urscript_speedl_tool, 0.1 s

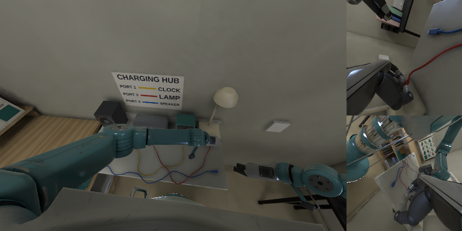R 306 537 142, 4 91 41, -100 0 10, 14, tips 18 26 107, 17 67 108, 7 44 74. L 200 596 302, 6 86 50, -99 0 11, 5, tips 20 -33 107, 19 -60 107, 7 -45 63. Base. Camera 632, 0 77 63, 100 0 0

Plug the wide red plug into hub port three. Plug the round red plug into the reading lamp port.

speedl(in_tool([0.000, 0.000, 0.000, 0.00, 0.00, 0.00]), a=5) # right
rq_move(217) # right
set_thumb([0.000, 0.000, 0.000]) # right
set_index([0.000, 0.000, 0.000]) # right
set_middle([0.000, 0.000, 0.000]) # right
speedl(in_tool([-0.002, -0.001, -0.069, 0.00, 0.00, 0.00]), a=5) # left
rq_move(239) # left
set_thumb([0.000, 0.000, 0.000]) # left
set_index([-0.007, -0.013, 0.003]) # left
set_middle([0.000, 0.005, 0.047]) # left
set_base([0.000, 0.000, 0.00])
